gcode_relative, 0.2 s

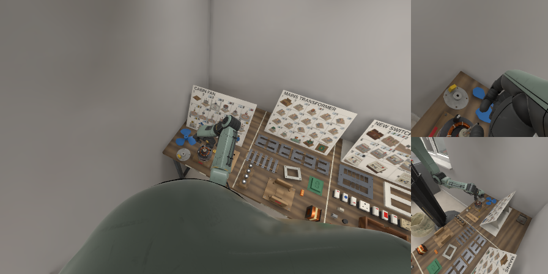R 572 -160 147, -6 7 -100, 72 70 0, 15, tips 22 32 129, 23 80 131, 8 53 89, -13 48 79. Base. Head -17 57. Camera 96 -21 1001, 52 -16 -84, -30 -95 0

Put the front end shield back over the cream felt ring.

G91 G1 X11.3 Y27.6 Z8.0 A-0.1 B0.1 C-4.3 S17.7
M100 (thumb) 0.0 -1.4 0.0
M100 (index) 0.0 1.2 0.0
